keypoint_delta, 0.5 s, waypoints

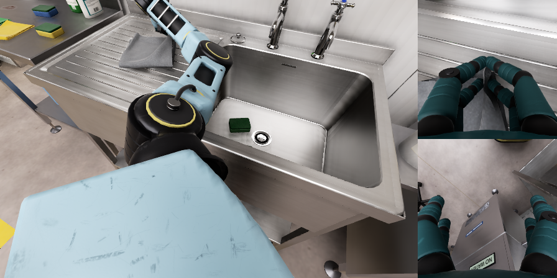R 427 268 -177, 0 100 0, -34 0 94, 112, tips 19 -66 131, 19 66 131, -19 66 131, -19 -66 131. L -160 345 820, 7 67 74, 99 7 -15, 0, tips 19 4 132, 19 -6 133, -19 -11 132, -19 7 132. Camera 1301, 0 80 59, 100 0 0

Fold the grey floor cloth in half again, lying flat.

R501500500499501501499500501t500500500i500500500m500500500r500500500 L500504504500500500500500500t500485493i500524487m500524488r500477487
